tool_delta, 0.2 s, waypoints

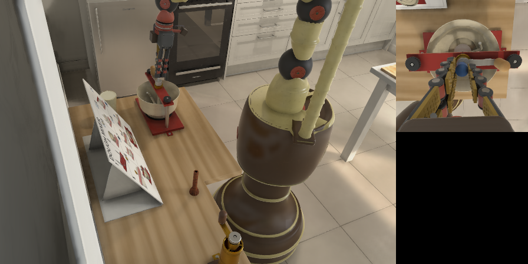R -104 691 1147, -10 99 -4, -42 -1 91, 20. Base. Camera 912, 5 66 75, 100 -7 0

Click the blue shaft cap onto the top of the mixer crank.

R499502501500500500480 B500500500
